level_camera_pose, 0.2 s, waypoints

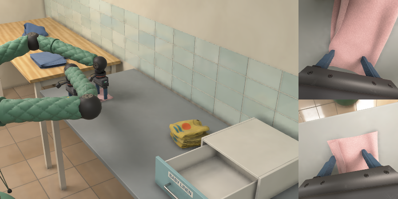R -437 1006 1934, 1 100 -2, -60 2 80, 81. L -289 1006 2054, 1 100 -2, -60 2 80, 82. Base. Camera 1020, 0 45 89, 100 -1 0
R391752733501600498440502580081 L428751764501600498440502580082 B500500500

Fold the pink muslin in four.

R391752733501600499440502580087 L428752763501600498440502580087 B500500499
